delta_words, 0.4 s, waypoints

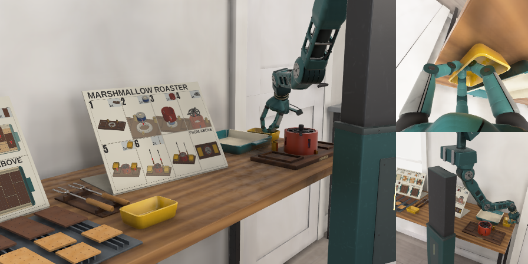R 285 378 1892, -34 94 8, -57 -14 -81, 0, tips 0 -11 151, 6 3 151, -5 3 152. Base. Camera 408, 0 20 98, 100 0 0

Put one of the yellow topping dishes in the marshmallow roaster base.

R right 4 up 29 near 3 cw 1 tipright 1 open 29t500523485i470483473m530482472 B500500500
